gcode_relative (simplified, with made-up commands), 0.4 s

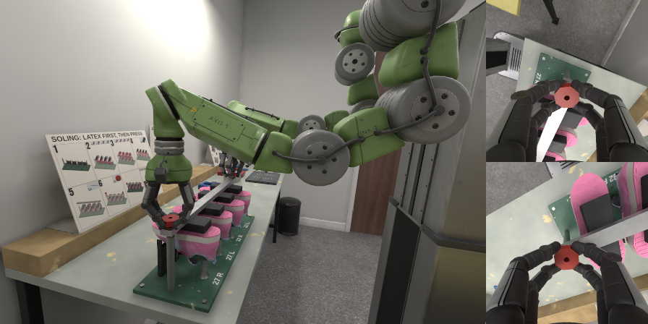R 492 -237 993, 0 0 -100, 38 92 0, 15, tips 19 -16 146, 18 15 146, -18 15 146, -18 -15 146. L 488 227 993, 0 0 -100, 94 34 0, 13, tips 19 13 146, 18 -16 145, -18 -14 146, -18 15 146. Base. Camera 224 638 1219, 24 -95 -18, -97 -25 5

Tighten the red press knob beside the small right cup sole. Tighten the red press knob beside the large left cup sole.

T1 G91 G1 X0.0 Y-0.1 Z0.0 A0.0 B0.3 C-15.6 S0.4
T1 M100 (thumb) -0.4 9.0 -6.3
T1 M100 (index) 0.0 -10.6 -9.6
T1 M100 (middle) 0.0 -11.3 -10.4
T1 M100 (ring) 0.0 11.2 -9.4
T2 G91 G1 X0.0 Y-0.3 Z-0.1 A0.0 B0.0 C0.0 S0.5
T2 M100 (middle) 1.0 0.0 0.0
